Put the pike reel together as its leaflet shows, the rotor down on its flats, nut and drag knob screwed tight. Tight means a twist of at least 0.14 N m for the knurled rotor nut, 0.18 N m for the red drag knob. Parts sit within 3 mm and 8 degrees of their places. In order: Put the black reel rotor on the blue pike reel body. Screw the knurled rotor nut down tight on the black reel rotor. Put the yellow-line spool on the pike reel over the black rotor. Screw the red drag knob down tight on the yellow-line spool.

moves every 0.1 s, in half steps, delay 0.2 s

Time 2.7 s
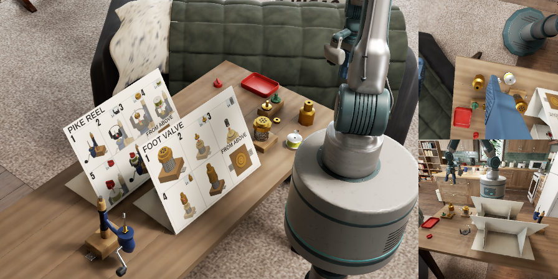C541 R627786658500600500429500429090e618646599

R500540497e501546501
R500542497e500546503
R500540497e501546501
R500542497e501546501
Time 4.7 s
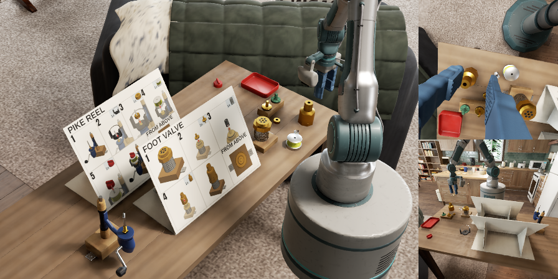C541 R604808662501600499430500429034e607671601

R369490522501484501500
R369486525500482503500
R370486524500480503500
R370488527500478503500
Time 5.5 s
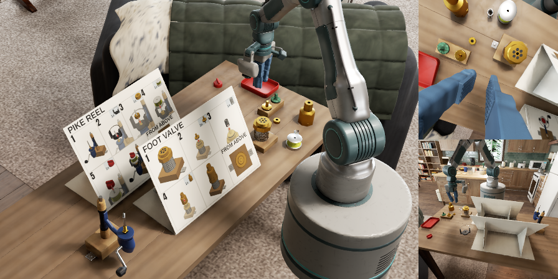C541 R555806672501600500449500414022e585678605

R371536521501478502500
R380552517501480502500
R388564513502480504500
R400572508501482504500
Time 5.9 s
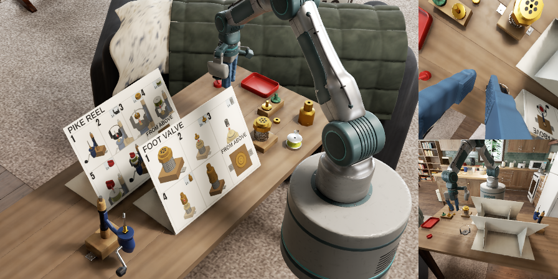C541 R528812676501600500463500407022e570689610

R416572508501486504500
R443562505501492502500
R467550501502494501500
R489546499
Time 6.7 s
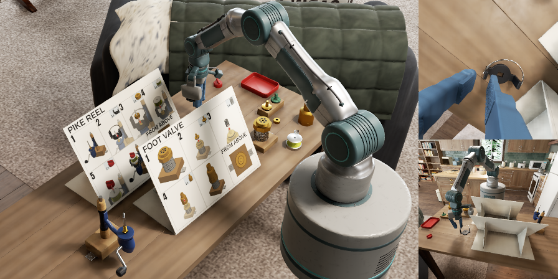C541 R506836678501600500475500403022e553713618

hold
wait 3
R501496496
hold
hold
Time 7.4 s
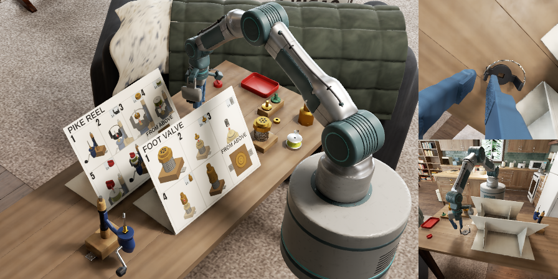C541 R506837678500600500475500403022e553714618

R501496498
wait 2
R502518499500502500500
R502540499500504500500
R502556499500504500500
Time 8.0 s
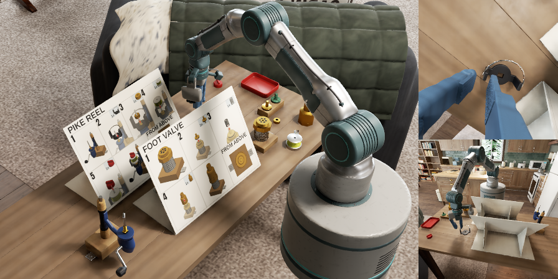C541 R506837678500600500475501403022e553714618

R501550498
R501538496
R501526496
R499512498
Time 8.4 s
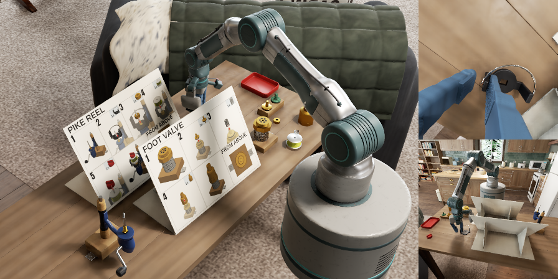C541 R507847678501600500473500404022e551720620

hold
hold
R501496498500500500478
hold
hold
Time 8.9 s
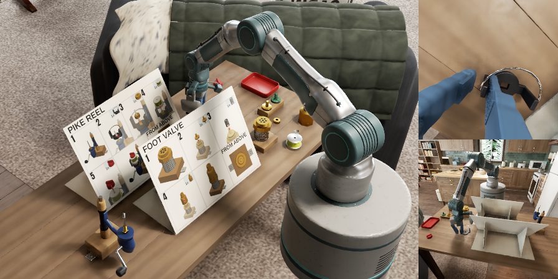C541 R506850678500600500473500404022e551723621

hold
hold
hold
hold
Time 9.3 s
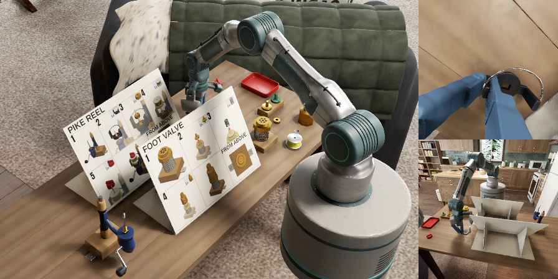C541 R506850678500600500473500404006e551723621

hold
R499468498
R499436496500498500500
R498398492500488500500
R497380482498476501500
R488370470498468500500
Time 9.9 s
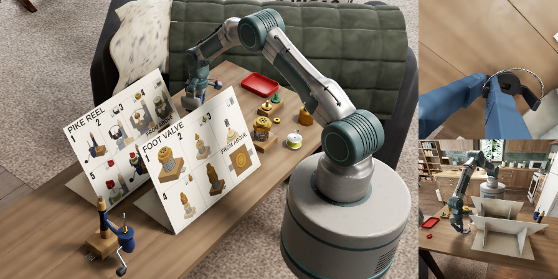C541 R506844678500600501473501404006e551719619

R483372454500464500500
R475376439500458498500
R469382428500456498500
R462392416498454498500
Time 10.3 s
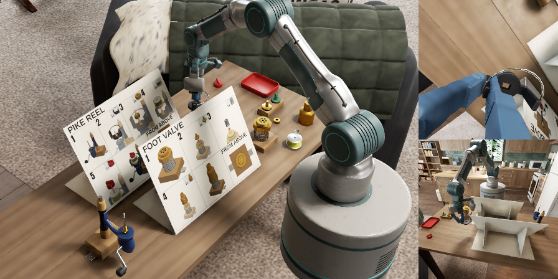C541 R504820673499600501493501400006e555702611

R458400406498452500500
R456408398498448500500
R455416394498446500500
R455424389498444499500
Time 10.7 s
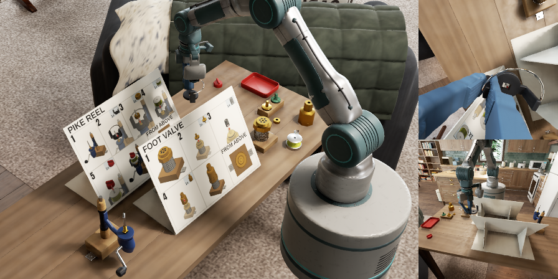C541 R497799657500600501525501403006e556687598

R456428385498444499500
R457436380498444499500
R457446377498442499500
R455454374499440501500
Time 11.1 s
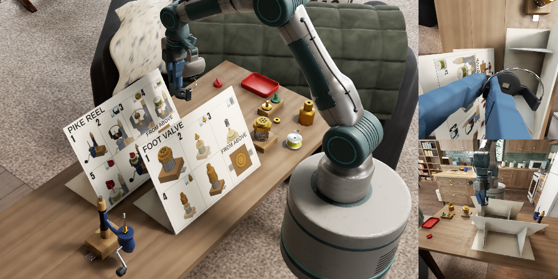C541 R488783636500600501559501419006e557677583

R455456373499440501500
R457460373498442501500
R460466375497442499500
R463472374497442499500
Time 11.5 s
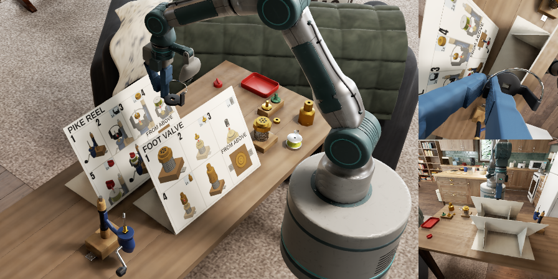C541 R479773611500600501586501450006e558672570

R463480371498442501500
R464486367500442500500
R466490365500444500500
R468496362498446500500
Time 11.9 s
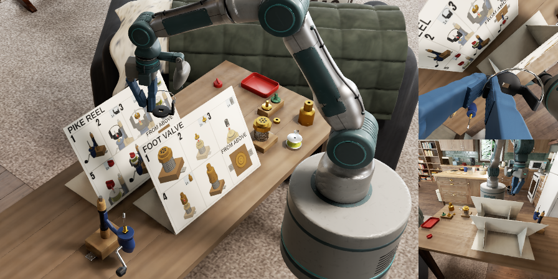C541 R470768585500600501599500488006e556670560

R469502363498448502500
R472510363498448502500
R477514365498450499500
R477522367498454499500
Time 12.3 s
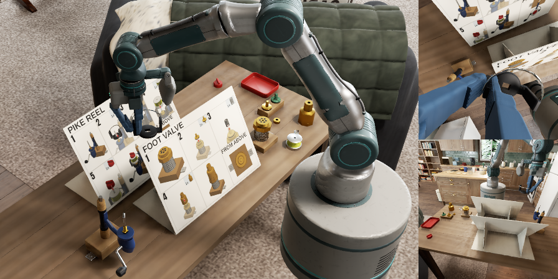C541 R463768558500600501596500527006e552671549

R476530371497456501500
R474542374499458502500
R476554381499462502500
R482568405499468502500
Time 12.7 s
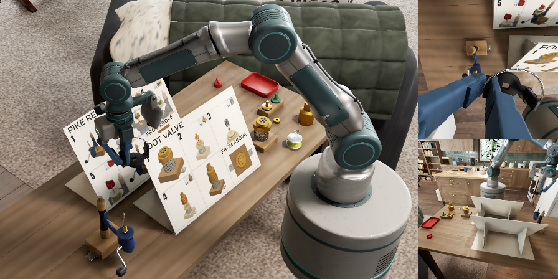C541 R457772530500600501582499557006e547676538

R488576434499474501500
R495566469499484501500
R501548492
R503524503
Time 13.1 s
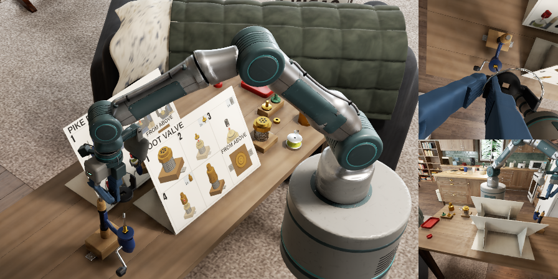C541 R453786510500600501566499575006e539684529

hold
R503498500
hold
hold
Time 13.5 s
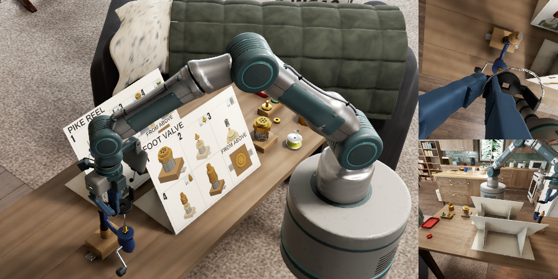C541 R452793509500600500564500577006e537686528

hold
hold
R504496502
R505496503
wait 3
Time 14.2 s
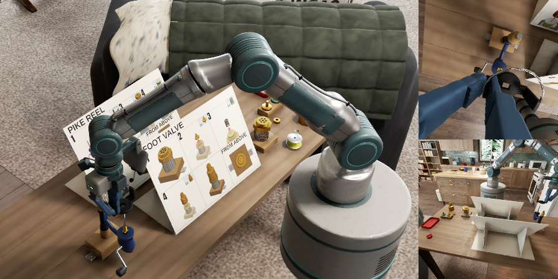C541 R453793510500600500564500577006e537686528

R504504499500498500500
R506512498500494500500
R506528498
R504540499
R502550499
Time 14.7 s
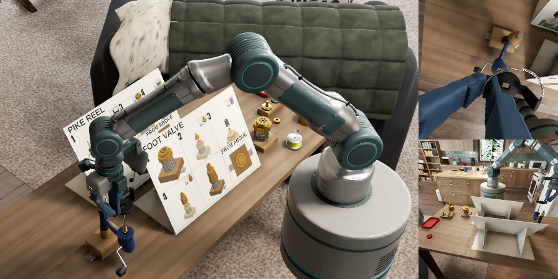C541 R453794510500600500563500578006e536687528

R500550500
R502550499
R503544500501500502500
R503526500
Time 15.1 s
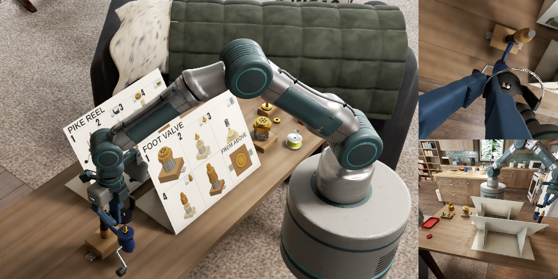C541 R453804509500600500562500578006e533691527

R503508500
hold
hold
R504498502
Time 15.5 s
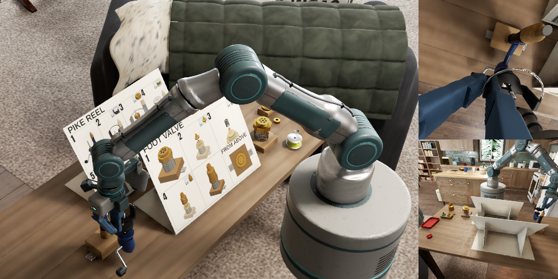C541 R453810509499600501562500578006e531693526

R504500505
R502502506
R502506503
R503508500
R504510499
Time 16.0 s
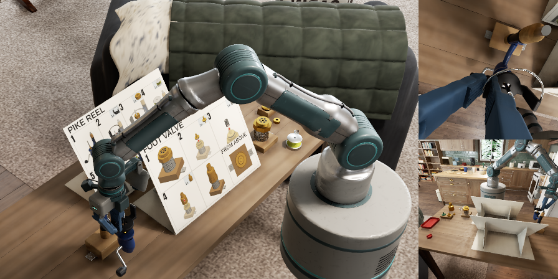C541 R453811510499600501562500578006e531693527

R503510500
R503510500
R503508500
R503508500
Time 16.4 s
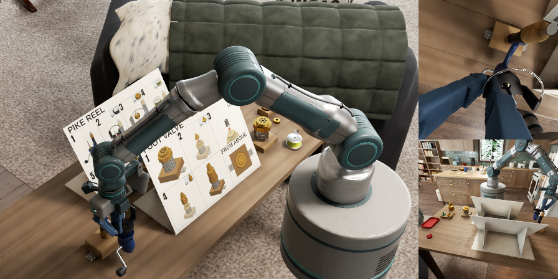C541 R453813510499600501562500578006e530695527

R503508500
R502508499
R502508499
R503510500
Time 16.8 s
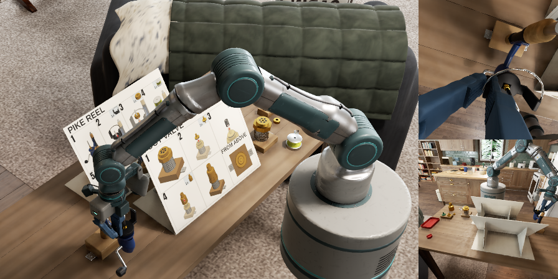C541 R453816510499600501562500578006e529696526

R503510500
R504512499
hold
R503498500500500500500
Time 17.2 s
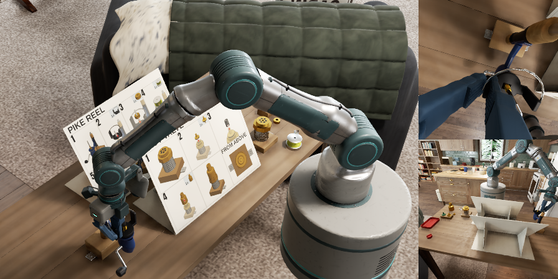C541 R452817510500600501562499578006e528697526

hold
R503498500498500501500
hold
hold
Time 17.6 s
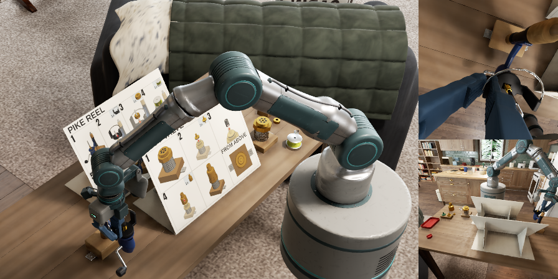C541 R452817510501600502562498578006e528697526

hold
R504498502
R504498502498500501500
R505496503
hold
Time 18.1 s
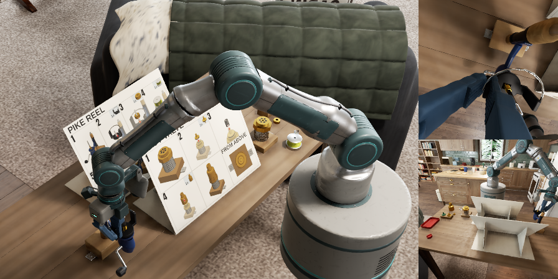C541 R452817510500600501562499578006e528697526

hold
R503498500501498502500
R503502500
R503508500
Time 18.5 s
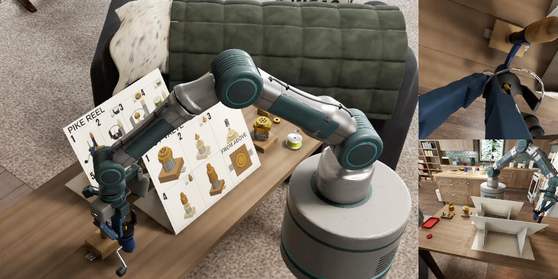C541 R453817510500600501562500578006e529697526

R501512502
R501510502
hold
hold
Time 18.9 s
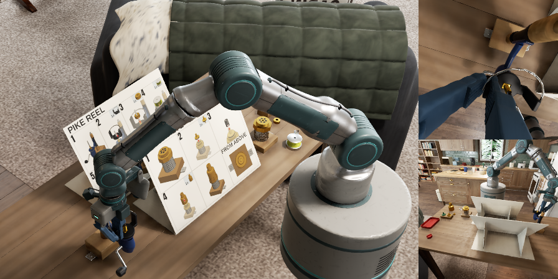C541 R453819510500600501562499579006e528697526

R501502502501500502514
R502502503498500501512
R505500503
R505492503
R507464499500500500500
R504436499
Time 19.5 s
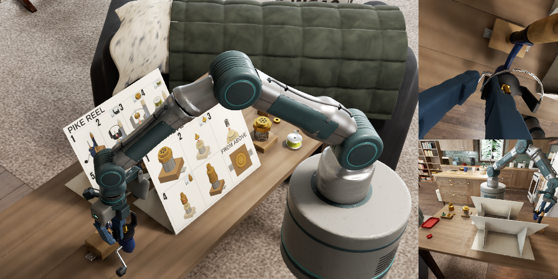C541 R453819511500600500562500578018e528697527

R502414499
R503412500
R509428508499502498500
R520448522499508498505
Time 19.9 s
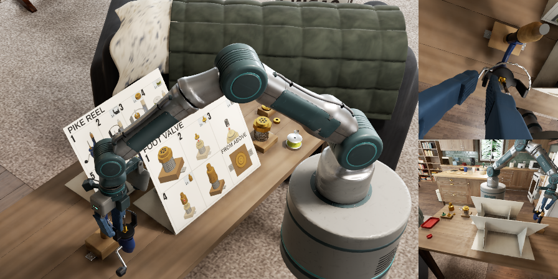C541 R453809511499600500562500578018e532692527

R541458552500518500500
R564456577502530499504
R581456597501538499500
R588460604501544499500
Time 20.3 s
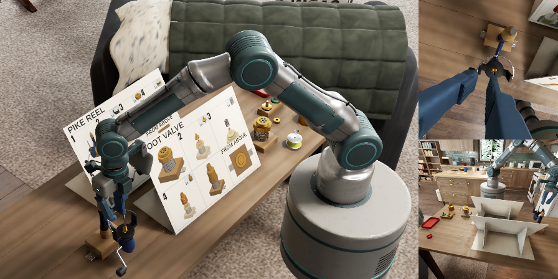C541 R457798515500600500566500575023e538684531

R592462608503548497500
R592464608502552497503
R594468607502556497500
R596470605502558496505
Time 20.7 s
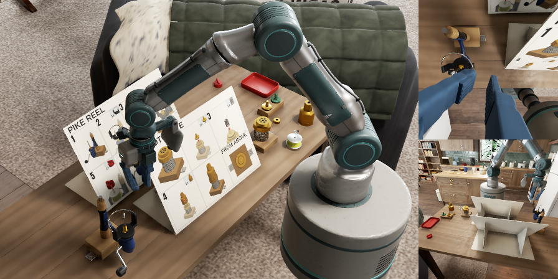C541 R473790536500600500585500552022e552672541

R598474603501560496500
R600478600501562496500
R602484600501564496500
R602490602500564494503
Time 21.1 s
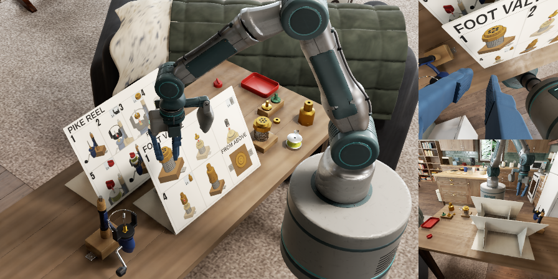C541 R492784557501600500599499515027e567663549

R604498601500566494500
R606506600501568496500
R604512597501568496500
R601518597500568496500
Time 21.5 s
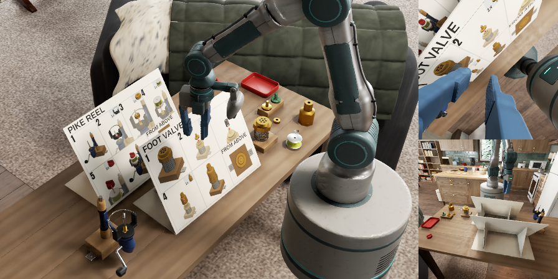C541 R512782577503600497595496470030e580658554

R598526600500568496500
R594534602502568496505
R590540602501568496500
R583542604500568497500
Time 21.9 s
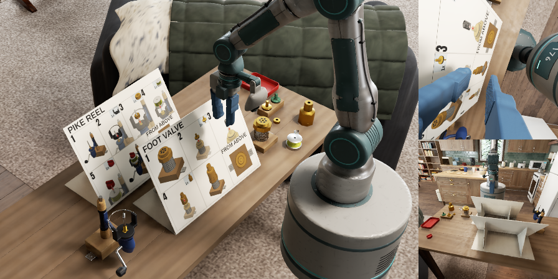C541 R534787599503600494567494426030e588658562

R579546608499566497497
R574550611499566497500
R568554613501564496500
R564556617500562498500
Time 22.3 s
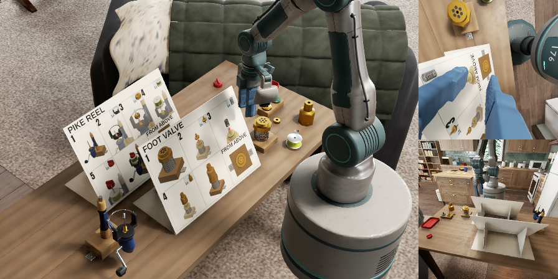C541 R549795617501600491531491405035e588660572

R562558618500560498500
R560560619500558498500
R554562616502556498500
R550564614502552500500
